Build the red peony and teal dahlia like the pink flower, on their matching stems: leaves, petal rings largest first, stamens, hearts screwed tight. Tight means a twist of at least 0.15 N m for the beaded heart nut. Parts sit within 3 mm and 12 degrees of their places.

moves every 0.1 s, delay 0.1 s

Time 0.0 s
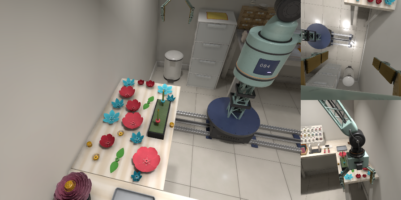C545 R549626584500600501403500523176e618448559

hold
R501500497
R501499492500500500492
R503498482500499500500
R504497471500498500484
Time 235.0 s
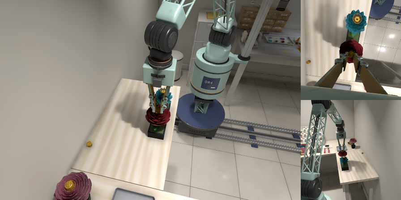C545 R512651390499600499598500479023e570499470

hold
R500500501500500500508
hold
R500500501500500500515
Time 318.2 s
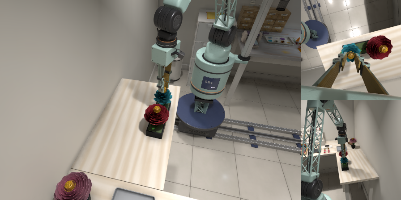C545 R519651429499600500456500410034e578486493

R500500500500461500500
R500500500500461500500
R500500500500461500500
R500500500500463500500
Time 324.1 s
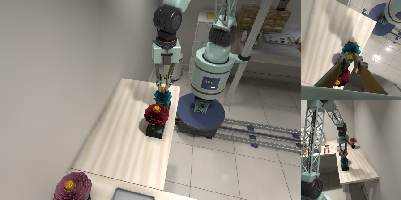C545 R520651428500600500600500492024e578486493

R500499500499525500500
R500499499500513500500
hold
hold
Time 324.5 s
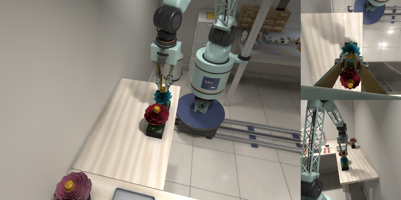C545 R520651428500600499592500462024e578486493

R500499500500500500514
R500499499500500500510
hold
hold
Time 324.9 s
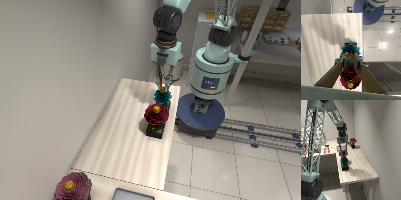C545 R520651428500600500592500462032e578486493

hold
hold
hold
R500500501500494500500
R500500501500486500500
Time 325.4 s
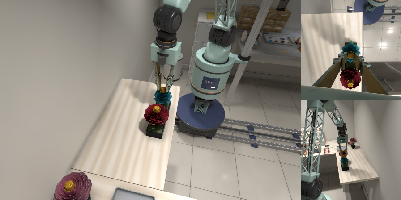C545 R520651428500600500594500465034e578486493

R499500501500477500500
R499500500500470500500
R500500500500464500500
R500500500500461500500
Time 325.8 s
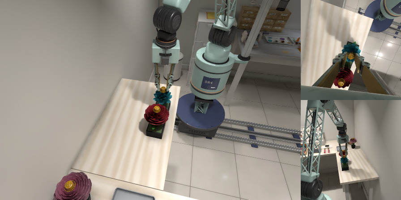C545 R520651428500600500600500509034e578486493

R500500500500460500500
R500500500500460500500
R500500500500460500500
R500500501500460500500
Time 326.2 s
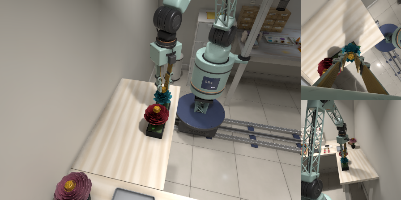C545 R521651428500600500576500565034e578486493

R501500501500460500500
R501500500500460500500
R500500500500460500500
R500500500500459500500
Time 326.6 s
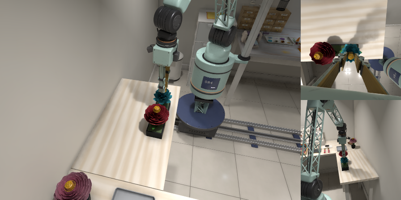C545 R521651429500600500524500597034e578486493

R500500500500459500500
R500500500500460500500
R500500500500460500500
R500500500500460500500
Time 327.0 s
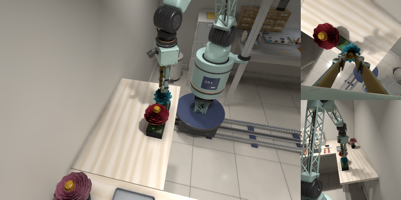C545 R521651430501600500463500593034e578485493

R500500500500460500500
R500500500500460500500
R500500500500459500500
R500500500500460500500
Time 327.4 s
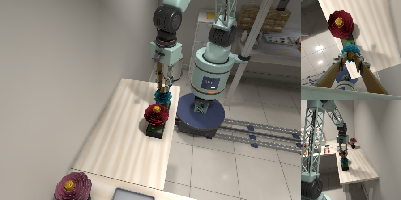C545 R520651430501600500415500553034e578486493

R500500500500460500500
R500500500500460501500
R500500500500460501500
R500500500500460500500
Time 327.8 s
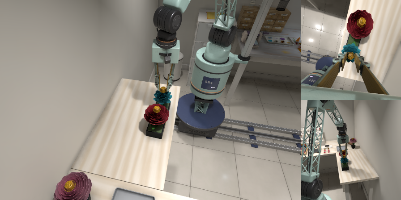C545 R520651430500600500400500495034e578485493

R500500500501459500500
R500500500500459500500
R500500500500460500500
R499500501500460500500
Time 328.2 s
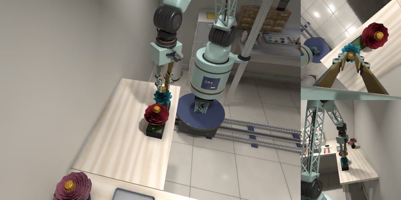C545 R519651430500600500422500437034e578486493

R500500500500460500500
R500499500500460500500
R500500500500460500500
R500500500500460500500
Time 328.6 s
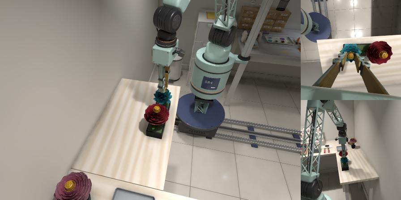C545 R519651429500600500473500404034e578486493

R500500500500460500500
R500500500500460500500
R500500500500461500500
R500500500500467500500
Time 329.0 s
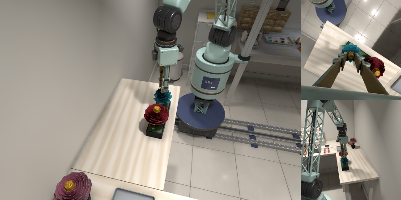C545 R519651429499600500534500406034e578486493

R500500500500476500500
R500500500500488500500
hold
hold
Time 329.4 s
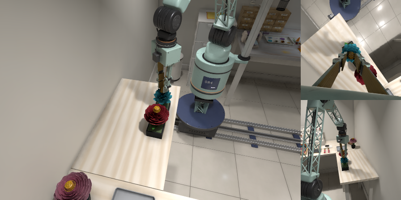C545 R519651429499600500554500416034e578486493

R500500500500500500486
hold
hold
hold
hold
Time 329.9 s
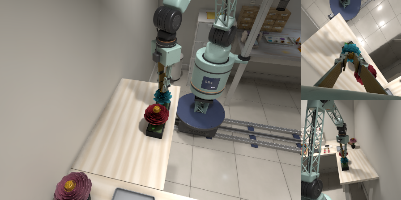C545 R519651429500600500554500416024e578486493

hold
R500500500500500500496
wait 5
R500500500500512500500
R500499500500524500500
R499499500500532500500
R499499500500537500500
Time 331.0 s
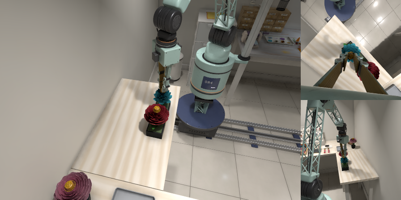C545 R519651429500600500532500405024e578486493

R499499500500540500500
R499500500500541501500
R499500500500541501500
R500500500500540500500
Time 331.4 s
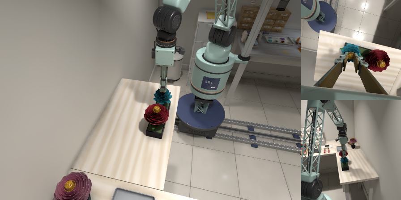C545 R519651429499600500472500404024e578486493

R500500500500540500500
R500500500500540500500
R499500500500540500500
R499500500500540500500
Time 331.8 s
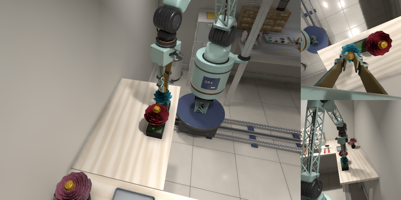C545 R519651430500600501421500438024e578486493

R499500500500541500500
R500500500500541501500
R500500500500540501500
R499500500500540500500
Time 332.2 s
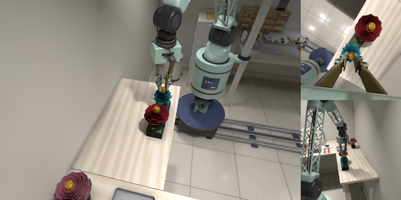C545 R520651430500600501400500496024e578486493

R499500500500540500500
R500500500500540500500
R500500500500541500500
R499500500500541500500
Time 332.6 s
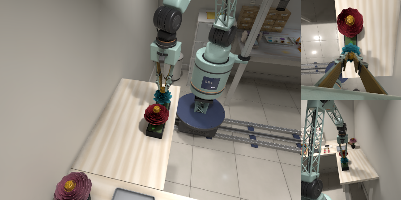C545 R520651430500600501416500555024e578486493

R499499500499540500500
R500500500499540500500
R500500500500540500500
R500499500501540500500
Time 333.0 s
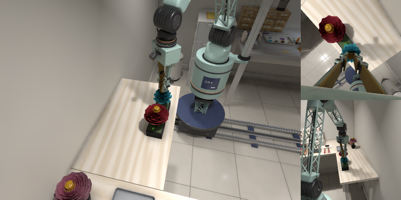C545 R521651430501600500464501593024e578486493

R499499500500540500500
R499499500499541500500
R500499500500541500500
R500500500500540500500
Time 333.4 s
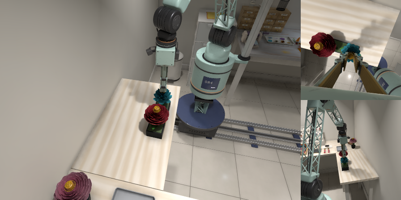C545 R521651429501600499526500597024e578486493

R499499500500540501500
R499499500500540500500
R500499500500540500500
R500499500500540500500
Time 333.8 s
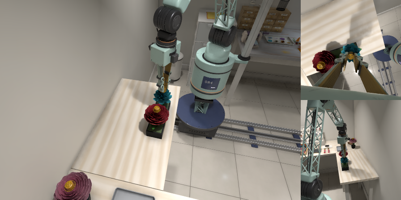C545 R521651429501600500577500564024e578486493

R500499500500541500500
R500499500500541500500
R500499500500540500500
R500499500500538500500
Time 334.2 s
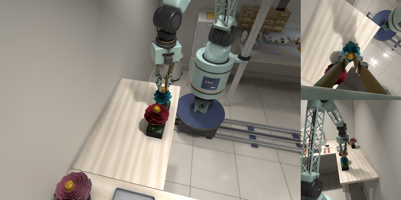C545 R520651428500600500600500506024e578486493

R500499500500533500500
R499499500500525501500
R499499500500513501500
hold
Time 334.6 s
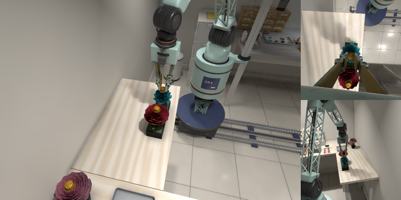C545 R520651428500600500593500463024e578486493

hold
R500499500500500500514
R500499500500500500510
hold
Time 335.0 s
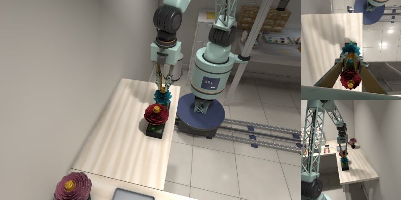C545 R520651428500600500592500462029e578486493

R500500500
hold
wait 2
R500500500500494500500
R500500500500486500500
